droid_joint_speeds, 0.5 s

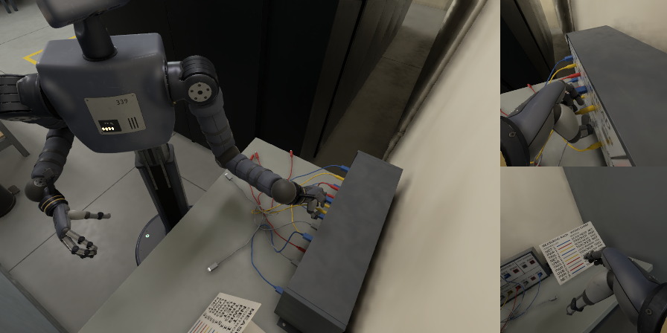R joints -43 8 8 138 74 -43 -2, 315 -115 242, 22 86 -46, 97 -14 20, 96, tips 15 -12 123, 21 106 124, 4 106 125, -13 107 122, -28 104 102. L joints -2 11 29 111 -35 -98 107, 344 572 168, 35 36 -87, 71 -70 -1, 11, tips 17 -28 107, 17 -65 108, 6 -44 74, -10 -40 65, -22 -39 59. Torso joints 881. Base. Camera 749 209 979, -62 16 -77, 22 98 3

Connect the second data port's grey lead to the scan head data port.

[0.01, 0.00, 0.00, 0.00, -0.01, 0.00, 0.01, 0.00, 0.000, 0.000, 0.000, 0.000, 0.000, 0.000, 0.000, 0.000, 0.000, 0.000, 0.000, 0.000, 0.000, 0.000, 0.000, 0.16, -0.09, -0.04, 0.15, -0.38, -0.51, 0.16, 0.88, 0.000, 0.000, 0.000, 0.000, 0.000, 0.000, 0.000, 0.000, 0.000, 0.000, 0.000, 0.000, 0.000, 0.000, 0.000, 0.000, 0.000, 0.000, 0.000]
